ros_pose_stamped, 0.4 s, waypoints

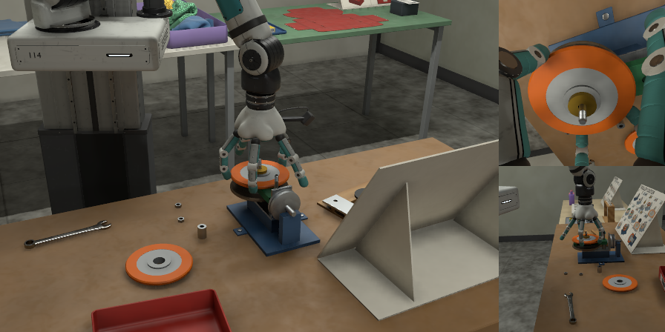R 332 437 97, 0 0 -100, 65 -76 0, 117, tips 0 -67 147, 97 -31 141, 39 54 147, -39 53 147, -100 -32 140. Camera 1439 381 664, -89 3 -45, 3 100 1
pose: {position: {x: 0.3317, y: 0.4370, z: 0.0969}, orientation: {x: 0.937, y: 0.348, z: 0.001, w: 0.002}}
gripper: {position: 0.1173}
thumb: {thumb_x: 0.0000, thumb_y: -0.0674, thumb_z: 0.1467}
index: {index_x: 0.0973, index_y: -0.0315, index_z: 0.1412}
middle: {middle_x: 0.0393, middle_y: 0.0536, middle_z: 0.1467}
ring: {ring_x: -0.0387, ring_y: 0.0535, ring_z: 0.1467}
little: {little_x: -0.1001, little_y: -0.0325, little_z: 0.1399}

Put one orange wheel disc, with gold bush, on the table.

pose: {position: {x: 0.3321, y: 0.4375, z: 0.1021}, orientation: {x: 0.937, y: 0.348, z: 0.001, w: 0.002}}
gripper: {position: 0.1024}
thumb: {thumb_x: 0.0000, thumb_y: -0.0525, thumb_z: 0.1465}
index: {index_x: 0.0933, index_y: -0.0307, index_z: 0.1436}
middle: {middle_x: 0.0305, middle_y: 0.0420, middle_z: 0.1466}
ring: {ring_x: -0.0300, ring_y: 0.0418, ring_z: 0.1466}
little: {little_x: -0.0951, little_y: -0.0310, little_z: 0.1424}
